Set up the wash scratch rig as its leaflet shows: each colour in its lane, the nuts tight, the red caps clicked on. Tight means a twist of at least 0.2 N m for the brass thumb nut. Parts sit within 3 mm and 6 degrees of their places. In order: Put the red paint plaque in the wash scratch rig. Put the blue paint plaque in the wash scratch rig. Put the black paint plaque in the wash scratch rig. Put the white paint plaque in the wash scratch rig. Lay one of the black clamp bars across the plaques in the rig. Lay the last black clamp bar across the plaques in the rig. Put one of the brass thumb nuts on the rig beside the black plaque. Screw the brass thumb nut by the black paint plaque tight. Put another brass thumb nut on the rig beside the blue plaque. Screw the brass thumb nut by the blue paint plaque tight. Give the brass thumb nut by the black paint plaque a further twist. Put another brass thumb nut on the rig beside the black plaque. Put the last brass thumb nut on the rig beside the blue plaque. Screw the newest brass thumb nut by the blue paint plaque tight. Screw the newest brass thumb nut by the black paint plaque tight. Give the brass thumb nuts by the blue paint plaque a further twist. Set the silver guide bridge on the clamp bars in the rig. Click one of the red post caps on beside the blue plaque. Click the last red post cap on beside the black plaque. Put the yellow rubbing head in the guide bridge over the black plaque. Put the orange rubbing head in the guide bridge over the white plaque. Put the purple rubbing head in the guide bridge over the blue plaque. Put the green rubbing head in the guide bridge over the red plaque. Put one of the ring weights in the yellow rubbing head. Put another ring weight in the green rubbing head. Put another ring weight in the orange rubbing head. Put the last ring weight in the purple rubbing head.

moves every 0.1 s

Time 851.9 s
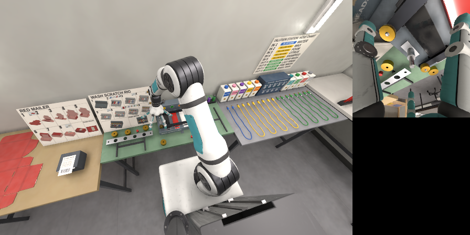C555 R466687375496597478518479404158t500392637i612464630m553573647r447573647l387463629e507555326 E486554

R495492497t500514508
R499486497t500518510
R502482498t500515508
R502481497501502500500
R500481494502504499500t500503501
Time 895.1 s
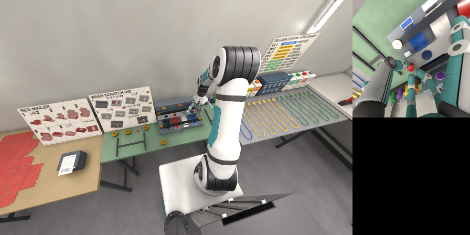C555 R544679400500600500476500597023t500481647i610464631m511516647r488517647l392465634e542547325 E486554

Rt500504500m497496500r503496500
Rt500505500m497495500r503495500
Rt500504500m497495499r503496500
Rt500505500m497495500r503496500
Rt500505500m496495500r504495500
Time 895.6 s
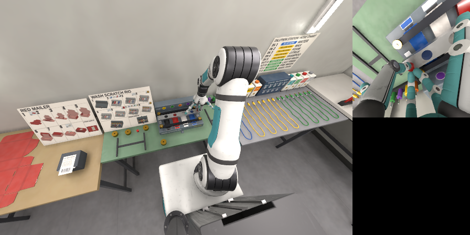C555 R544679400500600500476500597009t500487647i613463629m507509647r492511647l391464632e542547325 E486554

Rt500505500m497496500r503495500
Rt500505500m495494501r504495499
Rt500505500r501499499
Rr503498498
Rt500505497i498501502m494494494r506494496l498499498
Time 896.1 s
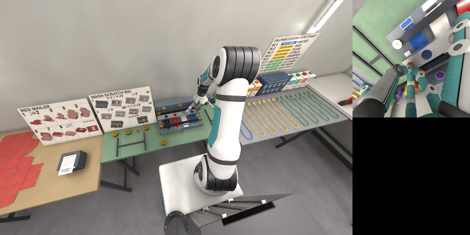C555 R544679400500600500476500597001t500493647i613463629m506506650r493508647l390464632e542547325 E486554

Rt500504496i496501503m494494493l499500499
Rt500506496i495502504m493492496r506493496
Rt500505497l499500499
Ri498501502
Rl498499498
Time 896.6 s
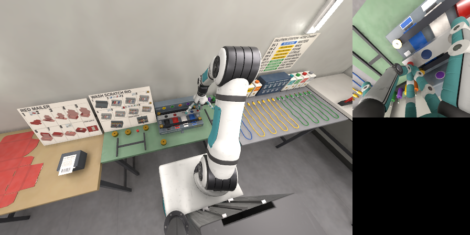C555 R544678400500600500476500597000t500493646i608465633m505503650r494505647l393465634e542547325 E486554

hold
R501502499i499500501
R501503499
hold
R501504499
R501505499
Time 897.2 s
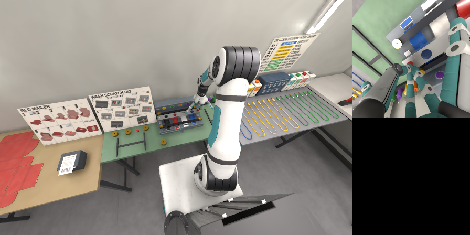C555 R544679401500600500476500597000t500493647i607465634m505503650r494505647l393465634e542547326 E486554

R502505499
R502506498r506496497
hold
R501507498
R501508498
R501509498
R501510498
R501511497
R501512497
R501513497
R502514497
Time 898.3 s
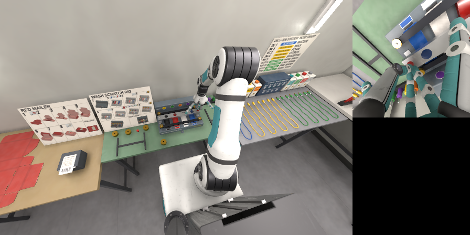C555 R544679402500600501476499597000t500492646i607465634m506503650r494504647l393465634e542547326 E486554

R502515497
R502516498
R502517498
R501500501500500500500
hold
hold
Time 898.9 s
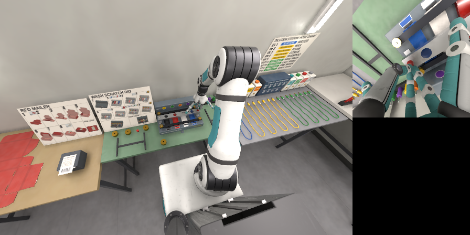C555 R544678401500600501476499597000t500492647i607465634m506503650r494504647l393465634e542547325 E486554

Rt500507496i499500501m492494495r506495495l498500498
Rt500508496m491493495r507495495
R501501499t500509495i498501502m491492494r507494495l499500499
R500498498t500508496m491493495r507495496
R498490497t500500498i502500499m497500498r502501498l495498496
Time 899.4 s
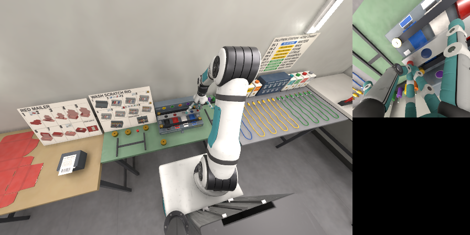C555 R544678401500600501476499597000t500493647i605466636m506503650r494504647l395466636e542547325 E486554

R491484495499500500500t500489500i506498495m504511498r496510500l494498495
R479485491t500483501i506498494m508515498r493514500l493498494
R468491488t500487500m508515498l494498495
R461496487i504499496m508512499
R456500487t500498500i504499496m504506499
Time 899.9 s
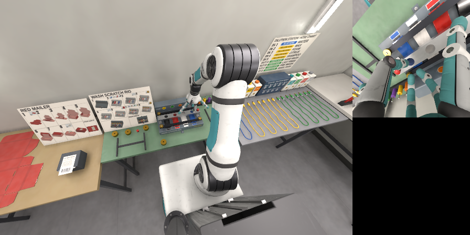C555 R529673396500600500476500597028t500478646i609465633m513517648r487518647l389464631e537543320 E486554

R454503486i504499496l498499498
R453503486i504498496
R453502486
R453500487
R454498487
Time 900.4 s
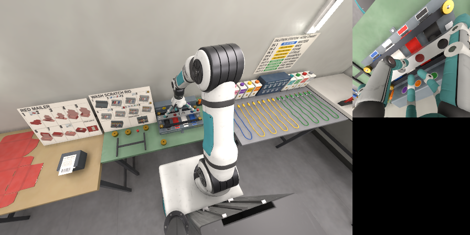C555 R503674388501600500476500597030t500477647i611464631m514519647r487518647l387463629e527543317 E486554

R455497487
R456497485
R456499484
R454499484
R453498485
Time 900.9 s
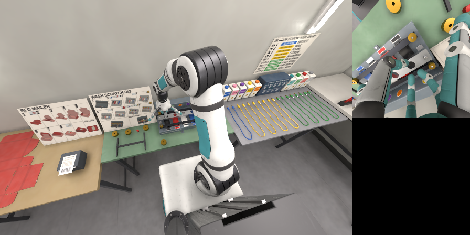C555 R480674381501600500476500597030t500477647i612463630m514519647r487518647l387463629e517543314 E486554

R453498487
R454499487
R453500486
R454500485
R455501487
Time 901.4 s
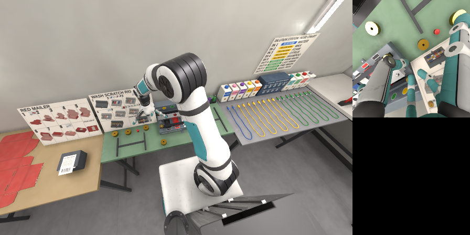C555 R452674373501600500476500597030t500477647i612463630m514519647r487518647l387463629e506547313 E486554

R457501488
R456501487
R456505486
R462517486
R471530489
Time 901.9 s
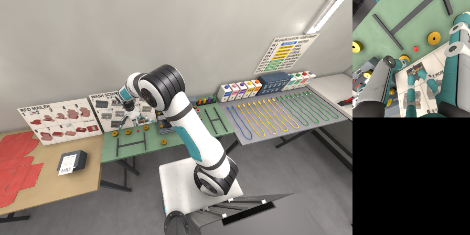C555 R429680366501600500476500597030t500477647i612463630m514519647r487518647l387463629e493555313 E486554

R482540493
R491542496
R498536499
R501527501
R502518500
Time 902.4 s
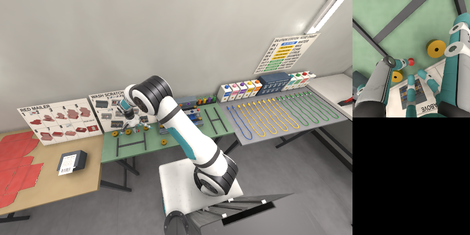C555 R425699365501600500476500597030t500477647i612463630m514519647r487518647l387463629e484567318 E486554

R501511499500500501500
hold
hold
hold
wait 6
R501500499
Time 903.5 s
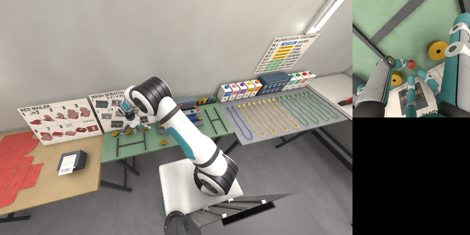C555 R425701365500600500476500597030t500477647i612463630m514519647r487518647l387463629e484568318 E486554

R501501499
R501503499
R502504499
R502504498
R501504498
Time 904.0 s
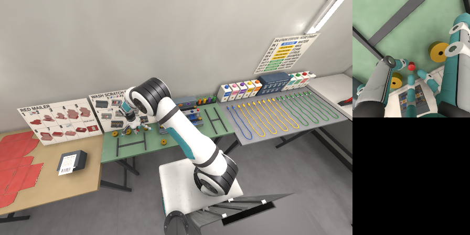C555 R425703365500600500476500597030t500477647i612463630m514519647r487518647l387463629e483569319 E486554

R501504499
R501504499
R501504499
R501503498
R501503498
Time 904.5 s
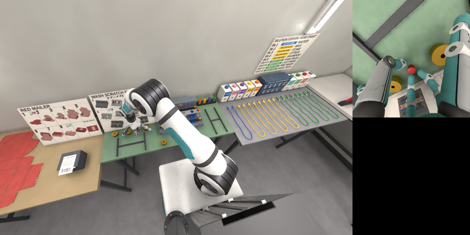C555 R425706364500600500476500597030t500477647i612463630m514519647r487518647l387463629e482571319 E486554

R501502499
R500501499
hold
R501499499
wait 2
Rt500504500i501500499m498498500r502497500
Rt500506500m497496500r503495500
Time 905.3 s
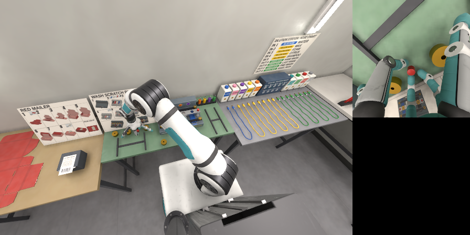C555 R425707364500600500476500597029t500477647i611463630m514518647r487518647l387463629e482571319 E486554

Rm497496500r503495500
Rt500506500m497496500r504495500
Rt500506500m497496500r504495500
Rt500506500m497496500r504495500
Rt500501499m496495499r501499499
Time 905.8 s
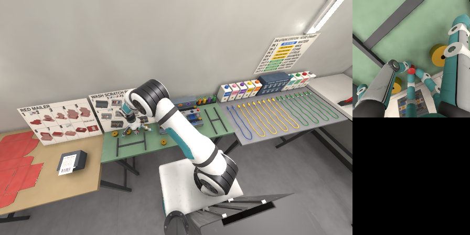C555 R425706364500600500476500597016t500485648i610464631m510514648r491513648l387463629e482571319 E486554

Rt500507496m497496497r504495496l501500501
Rt500513492i499500501m494492494r507491493l504501503
Rt500518489i496502504m492489491r509487491l507502506
Rt500516490i493502506m492489492r509488492
Rt500515491i493503506l506502505
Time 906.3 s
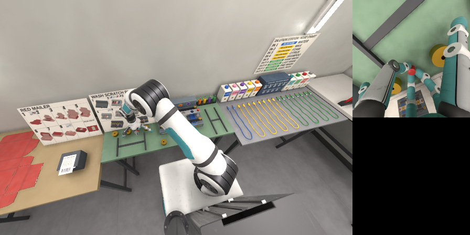C555 R425707364500600500476500597013t500487646i607465634m509512646r491512647l392465634e482571319 E486554

Ri494502505l506502505
Ri496501503l506502505
Ri497501502l506502504
hold
hold
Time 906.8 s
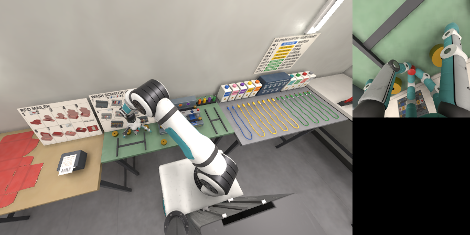C555 R425707364500600500476500597013t500487646i600468640m509512646r491512647l401468640e482571319 E486554

R501492499i498501501m492490493l504502503
R501484499i497501502l506502503
R500475499
R501468500i496501502l502501501
R505464502i498501501r508488492l503501501
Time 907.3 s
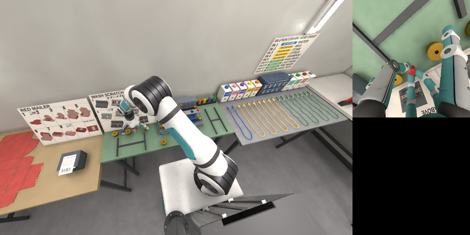C555 R425697364500600500476500597013t500487646i597469642m509512646r491512647l407470644e485566317 E486554

R511463504i498500501l504501502
R518465506i497501501l503501501
R524468508l502501501
R528473511
R531477513i496501502
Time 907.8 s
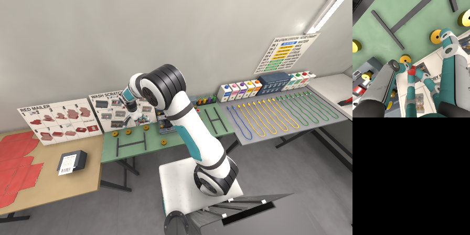C555 R434680368499600500476500597013t500487646i592470644m509512646r491512647l411471645e495554314 E486554

R535484512500501499500
R538490510
R540496510
R541499511
R540501512
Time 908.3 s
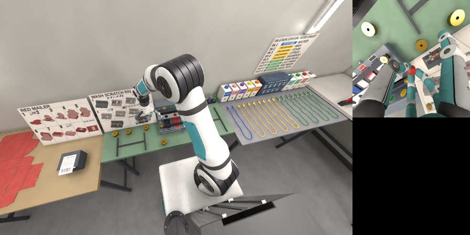C555 R452675374500600500477500597013t500487646i589471645m509512646r491512647l411471645e506548314 E486554

R538501513
R533501512
R526503508
R515506504
R507507502
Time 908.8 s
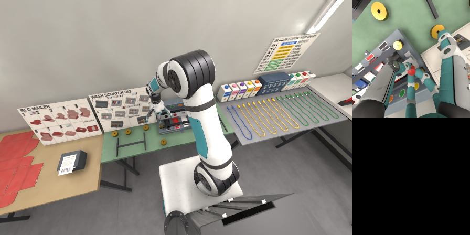C555 R469677381500600500477500597013t500487646i589471645m509512646r491512647l411471645e511547317 E486554

R503504501
hold
R502499499
hold
R501499499
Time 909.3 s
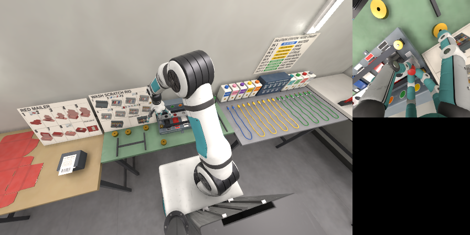C555 R470679381500600500477500597013t500487646i589471645m509512646r491512647l411471645e511548317 E486554

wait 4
R502500500
R503500500
R503501500500499501500
R502501499
hold
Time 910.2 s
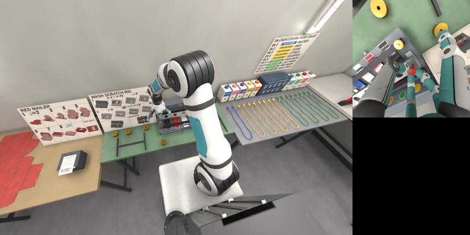C555 R470679381500600500476500597013t500487646i589471645m509512646r491512647l411471645e511548318 E486554

hold
hold
R501499500
hold
Rt500514492m491490492r509488491
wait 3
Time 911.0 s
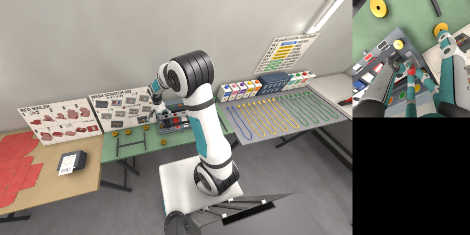C555 R470680381500600500476500597012t500486646i589471645m509512646r491511646l411471645e511548318 E486554

R501500500
R501501500
R501502500
R501501499
R500501499
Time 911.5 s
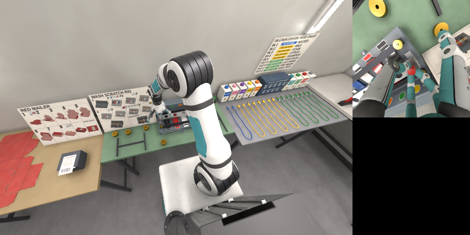C555 R470680381500600500476500597012t500486646i589471645m509512646r491511646l411471645e511548318 E486554

hold
R501500499
R501500499
hold
R501501499
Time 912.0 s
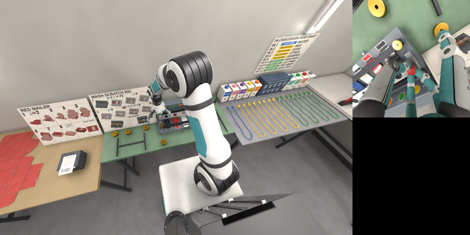C555 R470681381500600500476500597012t500486646i589471645m509512646r491511646l411471645e511549319 E486554

hold
R501501499
R502501499
R502501499m492490494r509488493
hold
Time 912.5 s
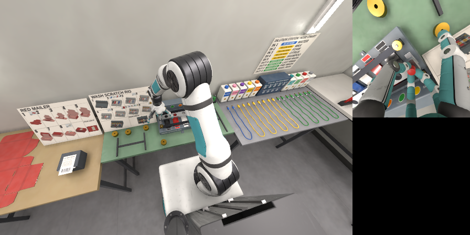C555 R470682381500600500476500597013t500486646i589471645m509512646r491511646l411471645e510549319 E486554

R501501499
R501501499
R501501499
R501501499
hold
hold
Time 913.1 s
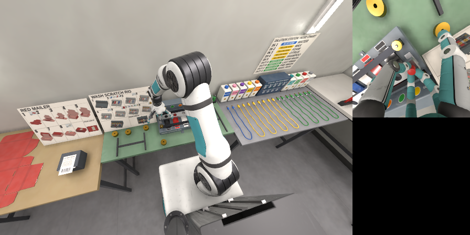C555 R470683381500600500476500597013t500487646i589471645m509512646r491511647l411471645e510549319 E486554

R501499499
hold
hold
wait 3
Rt500508496m495494496r505493495
Rt500501500m500499500r501499500
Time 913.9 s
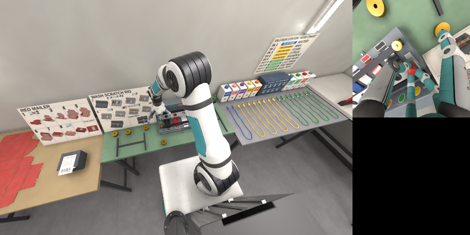C555 R470683381500600500476500597013t500486647i589471645m509512646r491511647l411471645e510549319 E486554

Rt500499500m500501500r500501500
Rm500501500r500501500
Rt500500499m500501499r499501499
Rt500499499
Rt500496499m503503499r497504499
Rt500493500i512496493m504505500r496506500l489496494
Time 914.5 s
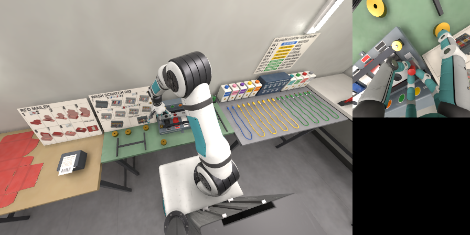C555 R470683381500600500476500597020t500482646i589471645m511515646r489514646l411471645e510549319 E486554

Rt500495500i518494489m503504500r497505500l487496492
Ri518494488m501502500r499502500l484495490
Ri512496491m500499500l488496491
R501498499i508498493l490497493
R501497499l492497494
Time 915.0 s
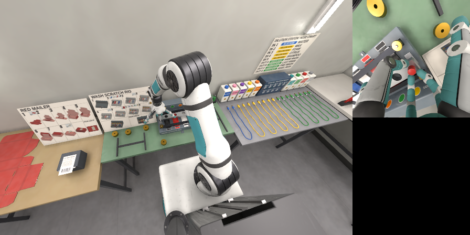C555 R470682381500600500476500597027t500478646i610464632m513517646r487518646l391465632e510549319 E486554

R502494499i504499497
R503491499
R503488499l499499498
R502490498l498499498
R501494499l497499497
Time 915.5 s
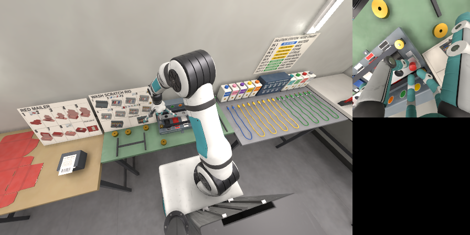C555 R471678381500600500476500597027t500478646i613464629m513517646r487518646l389464631e512547317 E486554

hold
Rl498500498
hold
Rt500502500m498499500r502498500l499500499
Rt500504500m497497500r503496500
Rt500504500
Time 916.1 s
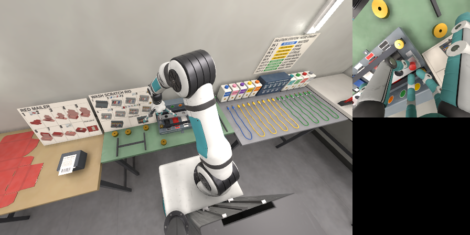C555 R470678381500600500476500597022t500481646i613464629m511516646r489515647l389464631e512547317 E486554

Rt500504500m498497500r503496500
Rt500504500m498496500r503496500
Rt500504500m498496500r503496500
Rt500504500m497496500r503496500
Rt500504500m497496500r503496500
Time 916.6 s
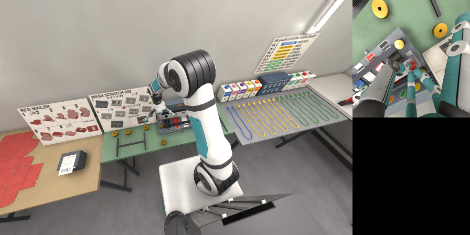C555 R470678381500600500476500597010t500487646i613464629m508511647r492510647l389464631e512547317 E486554

Rt500504500m497496500r503496500
Rt500504500m497496500r504495500
Rt500505500m496496499r505494501
Rt500505500m495495502
Rt500505500m495495501r504496500
